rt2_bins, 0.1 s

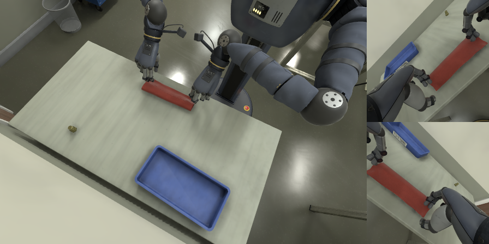R 433 -276 925, 1 0 -100, 98 20 1, 34, tips 15 21 125, 24 71 126, 7 70 126, -10 40 66, -22 39 60. L 409 -70 928, -2 0 -100, -100 7 2, 31, tips 15 -24 124, 24 -70 125, 6 -70 125, -10 -40 66, -21 -39 60. Camera 756 48 1536, -33 -16 -93, -54 84 5

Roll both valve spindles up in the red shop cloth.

0 128 127 127 128 128 128 176 127 125 129 128 130 129 128 130 128 128 128 130 128 128 128 128 127 127 128 128 128 173 128 128 128 128 128 128 128 128 128 128 128 128 128 128 128
